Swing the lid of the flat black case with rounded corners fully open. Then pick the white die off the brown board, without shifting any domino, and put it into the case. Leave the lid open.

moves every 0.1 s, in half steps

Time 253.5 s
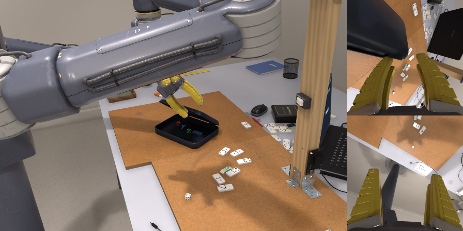C528 R482588465500600500566500424110e530538394 L511648542564577495577436497057e390604571

L549446545504486501500
L549454551502482500500
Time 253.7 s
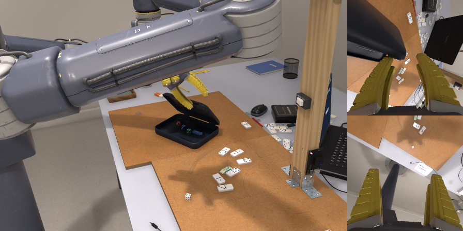C528 R482588465500600500566500424110e530538394 L516642547564577499577436500057e395599570

L551460554502482499500
L552470558502482499500
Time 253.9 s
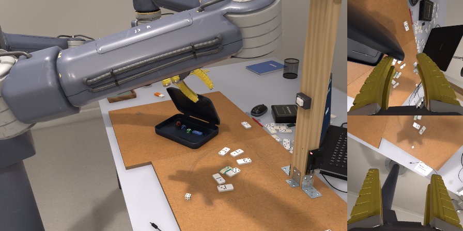C528 R482588465500600500565500424110e530538394 L522637553564577504577436505057e400596569

L556478559500482500500
L557486561500482500500e550488473
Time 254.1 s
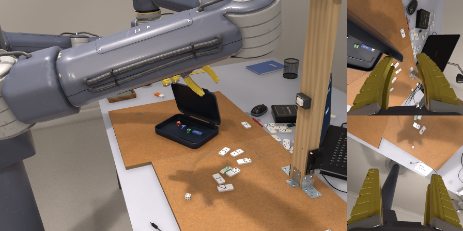C528 R482588465500600500566500424110e530538394 L528635560563577508576436510056e405593567

L555494561500482500500
L550500558502482499500
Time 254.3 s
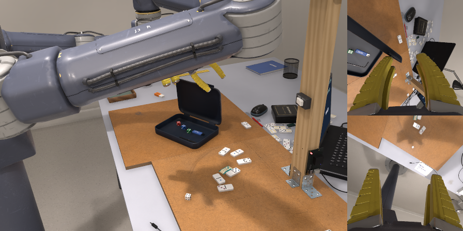C528 R482588465500600500566500424110e530538394 L534634567562577511576437515056e411592564

L545504550502484499500
L536508540500488498500
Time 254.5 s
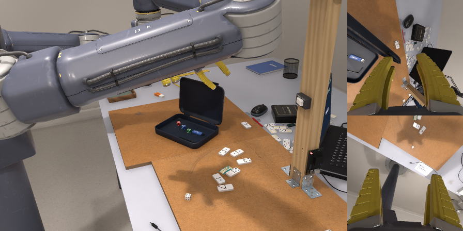C528 R482588465500600500565500424110e530538394 L539634573562577516575436519056e416591560

L525508531500490498500
L514506518
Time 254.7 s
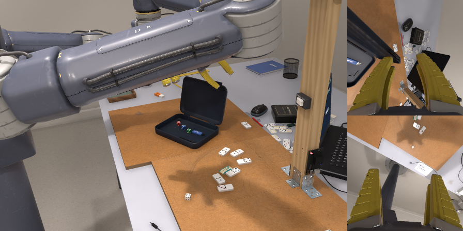C528 R482588465500600500566500424110e530538394 L542635576561577517574436522056e420590557

hold
hold
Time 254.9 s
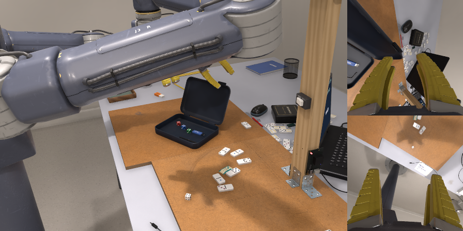C528 R482588465500600500566500424110e530538394 L543635577562577518573436523056e420590557

hold
R500468500 L486506474501500502481
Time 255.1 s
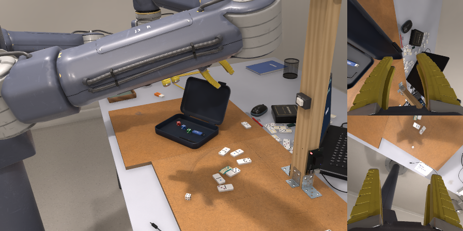C528 R482588465500600500566500424110e530538394 L543635577562577518573436523056e420590557

R500436500 L472510446501502504500
R498428500 L465514425501508506500
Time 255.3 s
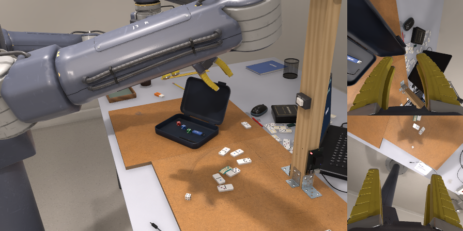C528 R482581465500600500565500424110e529533393 L540636571561577519574437522056e418591559

R500442500 L464520413501512513500
R500468500 L463524407500516518500e495504503
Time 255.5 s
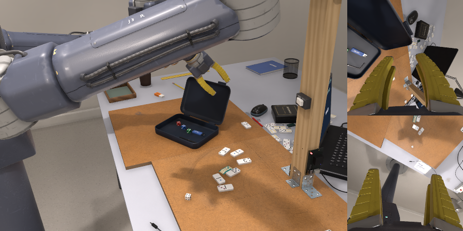C528 R482576465500600500565500424110e528529393 L537638564559579517576438519054e415592561

R500490500 L463524407499518520500
L464526405499520522500
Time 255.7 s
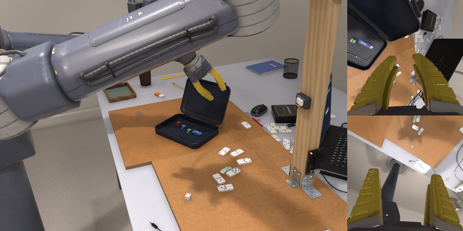C528 R482573465500600500566500424110e528528393 L532641551554583513582445513039e415592560

L466526403501520523500
L466526403501520523500
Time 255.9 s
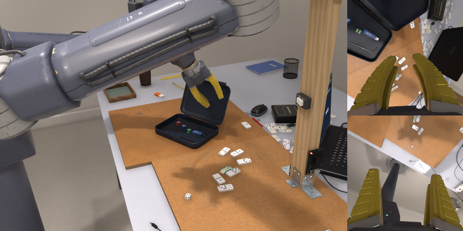C528 R482573465500600500566500424110e528528393 L528644541548587510587452506039e417591560

L466526405501520523500
L466528405499520522500
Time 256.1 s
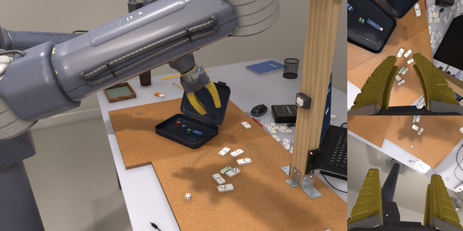C528 R482573465500600500566500424110e528528393 L524646530541591507591459499039e419590558

L466530405499520522500e529502472
L468530406501520521500
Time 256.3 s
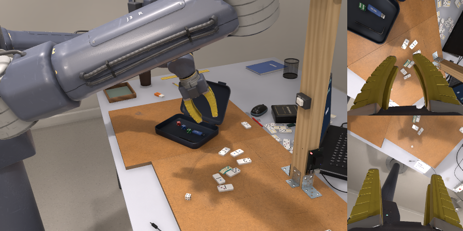C528 R482573465500600500566500424110e528528393 L520650520534594504594466492039e422590555

L468530406501520521500
L468530406501520521500
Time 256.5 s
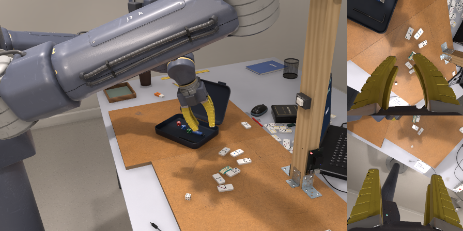C528 R482573465500600500566500424110e528528393 L517653509528596502595473485039e426590551

L469532408501518521500
L469534410501518521500
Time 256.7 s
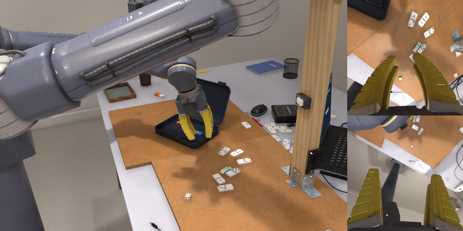C528 R482573465500600500566500424110e528528393 L514656502522597502595479479039e431590547

L469536410499520522500e538514447
L471538410499520520500e537518443
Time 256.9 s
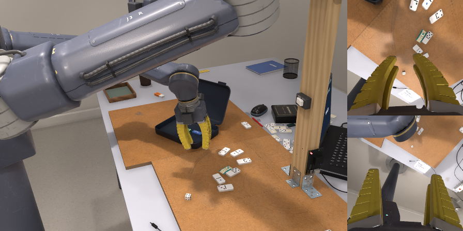C528 R482573465500600500566500424110e528528393 L510661489512599500595488470039e435591541

L471542410502518519500e535518441
L470548414501514515500
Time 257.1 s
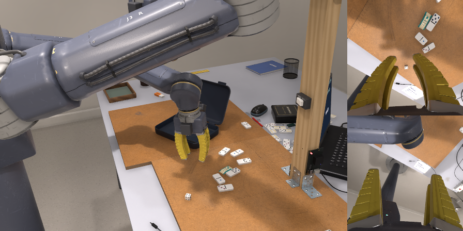C528 R482573465500600500566500424110e528528393 L506665479505600500593495464039e439593534

L474552423500508510500
L481552444501504506500
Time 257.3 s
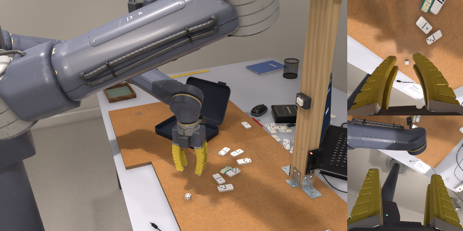C528 R482573465500600500566500424110e528528393 L503671470501600500592499461039e441597529

L488548464
L496528483
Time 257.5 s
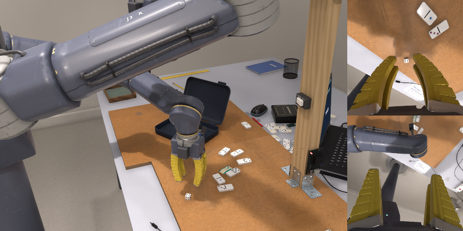C528 R482573465500600500566500424110e528528393 L502677466500600500592500460039e442600525

hold
L500500500
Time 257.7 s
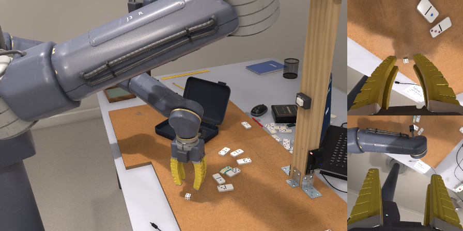C528 R482573465500600500566500424110e528528393 L502678465500600500592500460039e442601524

hold
L500502500
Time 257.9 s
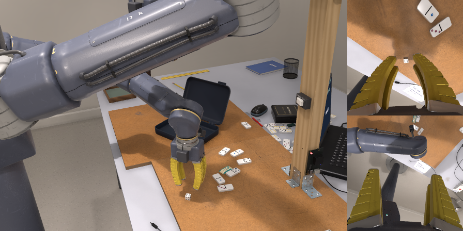C528 R482573465500600500566500424110e528528393 L502678465500600500592500460039e442601524

L500516500
L500532500500498500500
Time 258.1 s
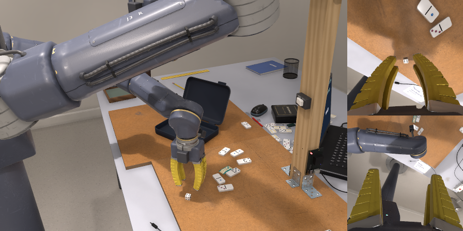C528 R482573465500600500566500424110e528528393 L502679465500600500592500460039e441602524

L498540500500496500500
L498540500500496500500e490532489
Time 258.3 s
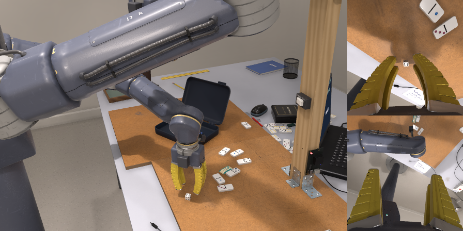C528 R482573465500600500566500424110e528528393 L502682465500600500592500461039e441604523

L500532502
L500524500
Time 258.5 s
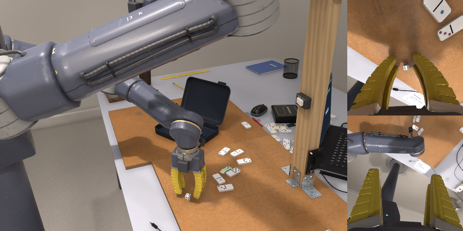C528 R482573465500600500566500424110e528528393 L502687465500600500593500462039e440607522

L500512500
L500504500
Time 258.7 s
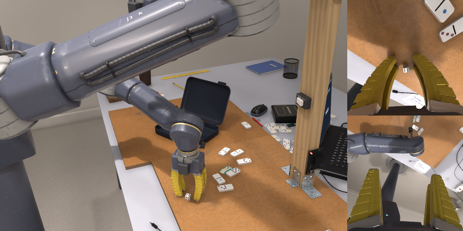C528 R482573465500600500566500424110e528528393 L502689465500600500593500462039e440608521

hold
L500500500500500500469
hold
